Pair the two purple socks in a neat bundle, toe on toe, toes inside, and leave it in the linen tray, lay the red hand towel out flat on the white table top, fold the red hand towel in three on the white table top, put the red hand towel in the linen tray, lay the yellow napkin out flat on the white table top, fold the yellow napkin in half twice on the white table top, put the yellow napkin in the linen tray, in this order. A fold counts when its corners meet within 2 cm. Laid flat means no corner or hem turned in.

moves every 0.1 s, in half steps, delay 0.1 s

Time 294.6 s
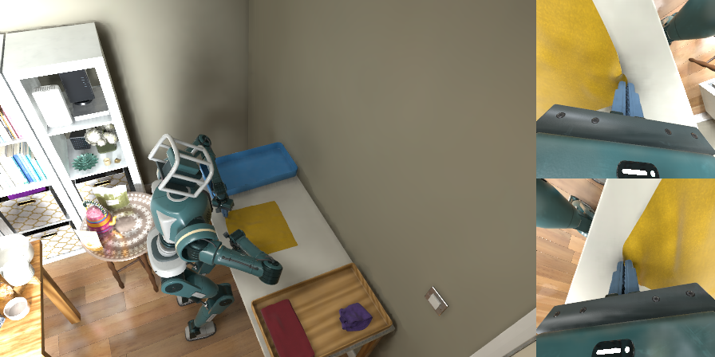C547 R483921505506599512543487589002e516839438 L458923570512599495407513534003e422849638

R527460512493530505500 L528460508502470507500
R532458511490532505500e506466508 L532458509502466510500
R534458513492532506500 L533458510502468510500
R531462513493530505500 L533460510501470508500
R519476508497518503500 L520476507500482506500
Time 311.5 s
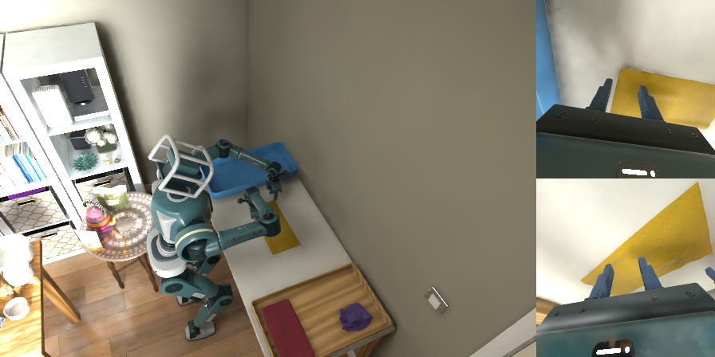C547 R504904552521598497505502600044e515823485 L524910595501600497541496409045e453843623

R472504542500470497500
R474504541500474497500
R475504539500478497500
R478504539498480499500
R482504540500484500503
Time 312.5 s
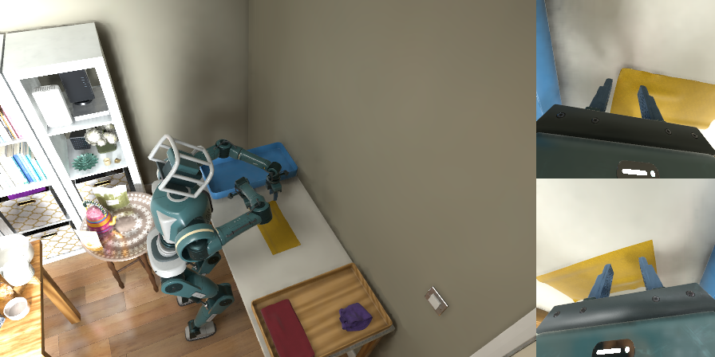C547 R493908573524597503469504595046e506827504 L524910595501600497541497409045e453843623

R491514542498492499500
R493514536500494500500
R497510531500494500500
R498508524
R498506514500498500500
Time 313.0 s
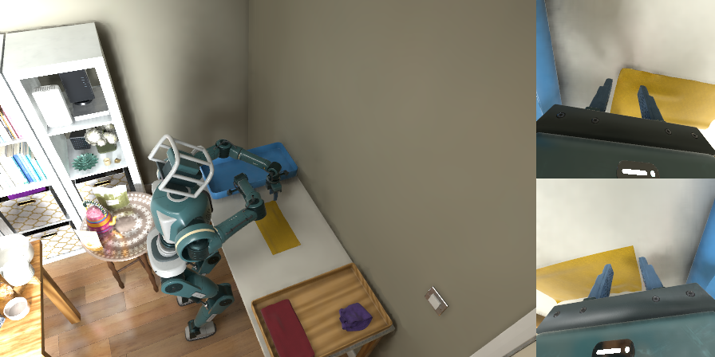C547 R491911583524597504463506593046e500831512 L524910595501600497541497409045e453843623

R498502506
hold
R500500500
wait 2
R502506501 L500508500
R506514502 L500518500498502499500
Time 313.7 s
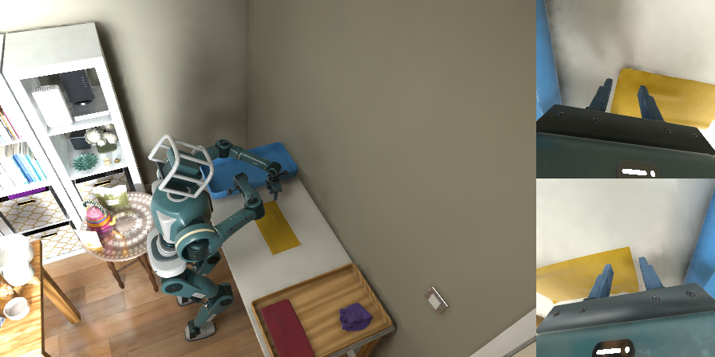C547 R491911584524597504463505593046e498832513 L524910595501600497541496409045e453843623

R509522502498498499500 L500530500
R510526503 L500536500498502499500
R507526504 L500538497
R506524502e497522500 L501534498500502500500
R503520500 L500526500
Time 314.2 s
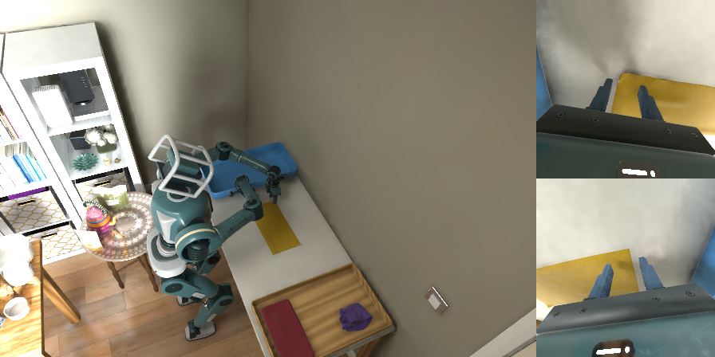C547 R493917585525597504462506592046e497836514 L524918595502600496539495408045e453846622

R503516500e500522497 L500520500
R502512501 L500512500
R500512500 L500512500
R499508502 L500510500
R498506499501500498495 L500506500500500500496
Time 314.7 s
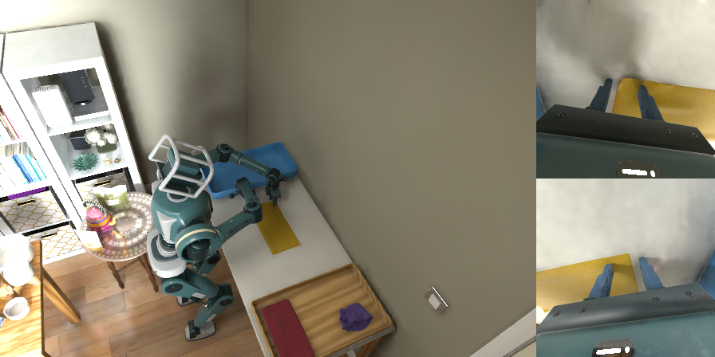C547 R494921585525597504462506592046e497841514 L524923595502600496539495408045e453849621

L503504497498500499500
R502502494498500499496 L504504495497500500492
R504502495497500500500 L504502493
R504502493497502500495 L503502490497500497495
R504502493 L503502490497500497500
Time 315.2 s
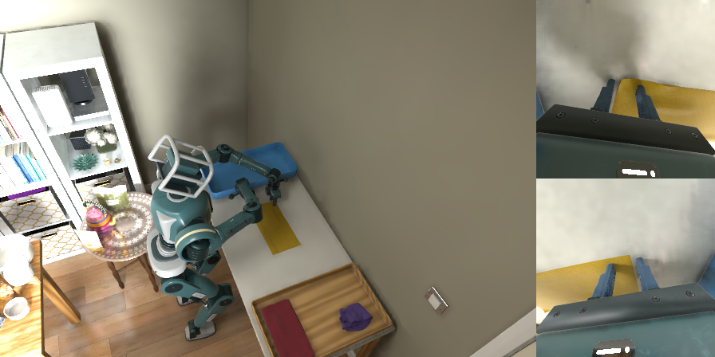C547 R493921585525597504462507592033e497841514 L524923595502600495539495408033e453849620

R504502493497500500495 L504502493496500499495
R504502493496500499500 L504502493
R504502493496500499495 L504502493496502499495
R502502494497500497500 L502502491
R502502494497502497495 L504504493497500497495
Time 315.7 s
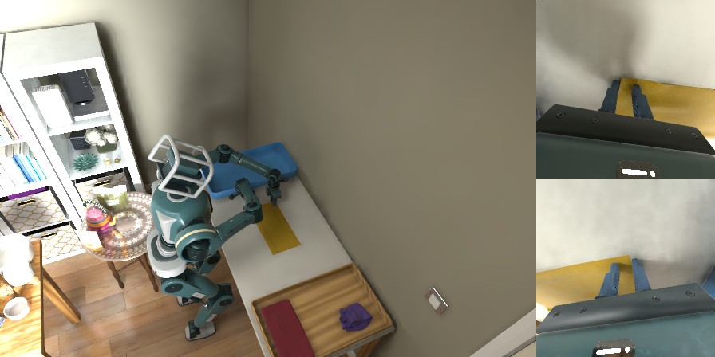C547 R494921583526597501463509592023e497840514 L525923593503600493539492408024e454850620

R504502493496502499500 L504504493494500498500
R505502494496502499496 L502502494494500498495
R505502494494500498500 L504504493494500498500
R505500494493500496495 L504502493494500498495
R505502494494502498500 L504502493494500498500
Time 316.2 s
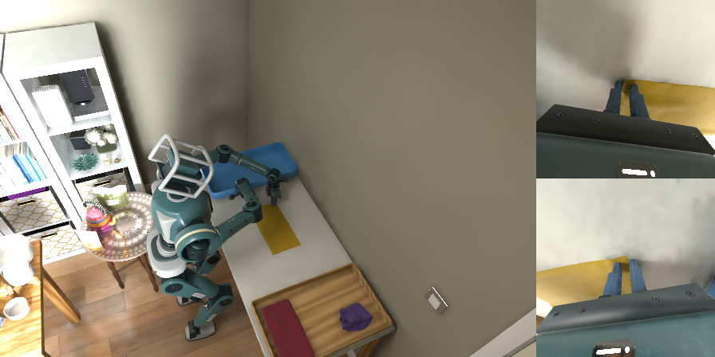C547 R495921582527596497464513592011e496840514 L525923592505599489539488409011e453850620

R504500495497502497497 L504502493496500499497
R502500494 L504502493
R501500496500500500500 L502500494
hold
hold
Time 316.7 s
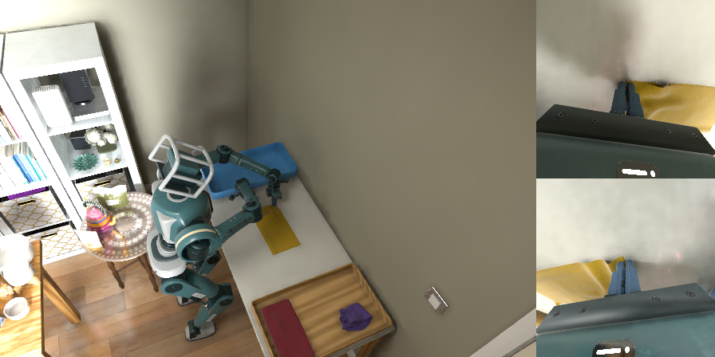C547 R495922580528596495465515592004e496840515 L526923590505599487538486409004e453851620

hold
R500500500500500500495 L500502500500500500495
hold
hold
hold
hold
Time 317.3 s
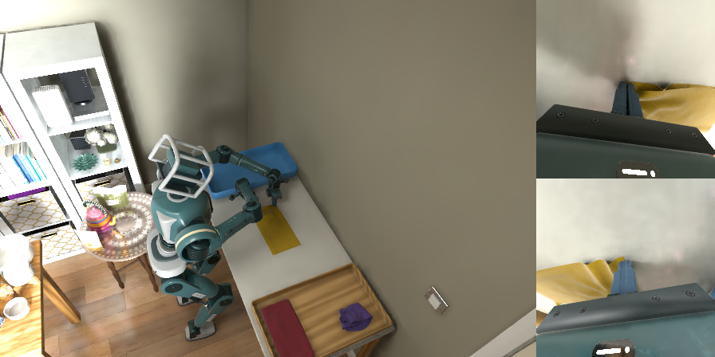C547 R495921580528596495465515592000e496840514 L526923590505599487538486409002e453851620

hold
R501498498506498505500 L499500502503500500500
R502498494515496510500 L499498502506500502500
R504496493518494513500 L500496500509500505500
R504496493517496511500 L503496500510500503500
R502500494509498508500 L502496501509500502500
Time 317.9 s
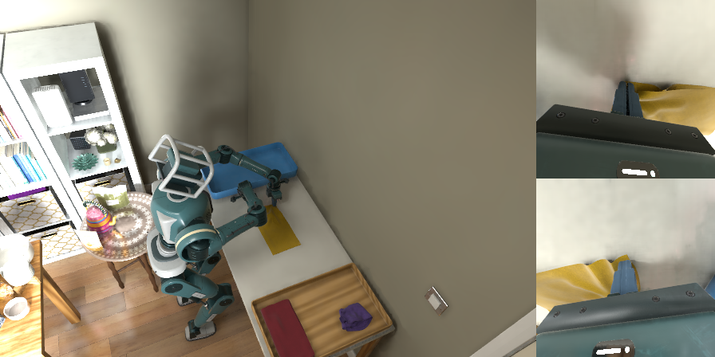C547 R496921579522597505461503592000e501839509 L526922590503600491539490408002e454850619

R501504496 L499498502506500502500
R500506497 L499498502506500502500
R501506498500500500500
R500504503 L499498502503500503500
R498502506 L498498506503500503500
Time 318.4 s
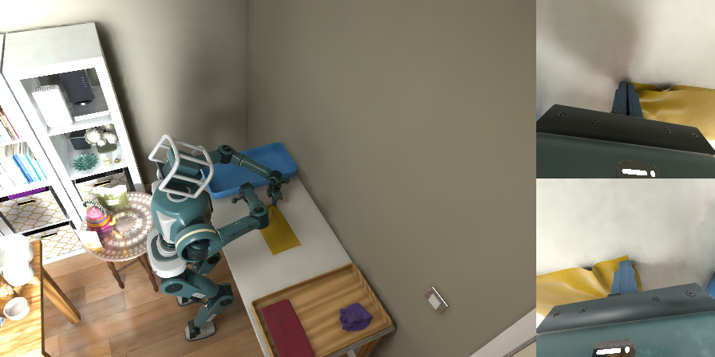C547 R496921578519598508461500592000e504840506 L526922591502600496539496408002e456849618

R495502512 L498500509504500501500
R493502515 L497500510504500501500
R492502519 L495500509
R492502519 L497500510503500503500
R492502519 L498500509
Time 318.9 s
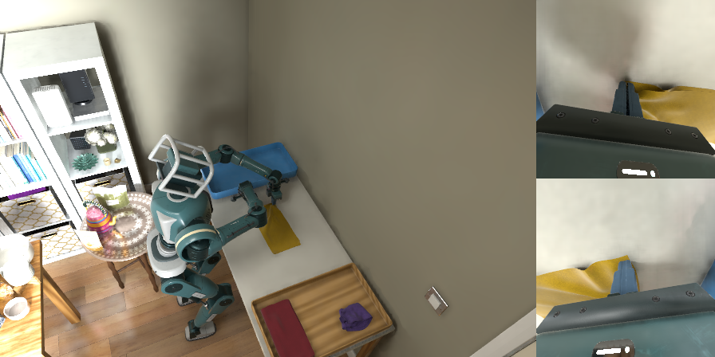C547 R495921582519598508461500592000e502840508 L525922593500600499539499408002e456848618

R491502516 L498498509503500500500
R494502513 L496500507503500500500
R497502510500500500514
R499496504500500500506
R502490501500500500509 L500500500
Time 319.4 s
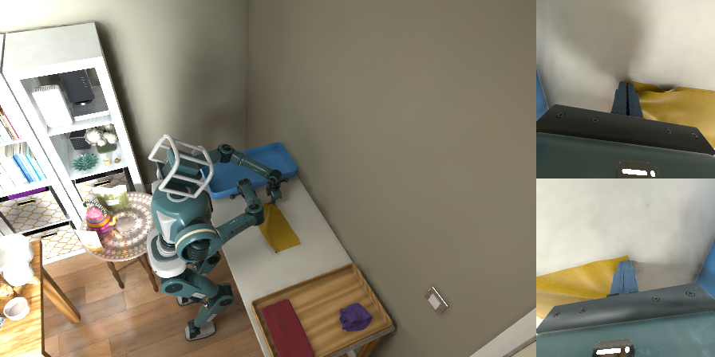C547 R493921585519598508461500592002e499841512 L524921595500600501539501408002e455848619

R502484501
R500482500500500500514
R498482499
R500484500500500500513
R498486499498500499500
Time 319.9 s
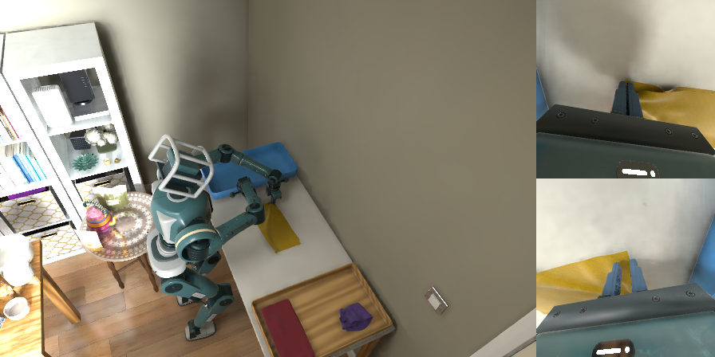C547 R493917585519598508461500592021e499839511 L524921595500600501539501408002e455848619

R497486497497500497516
R495488496
R497488497497502500508
R500490497497502500500
hold
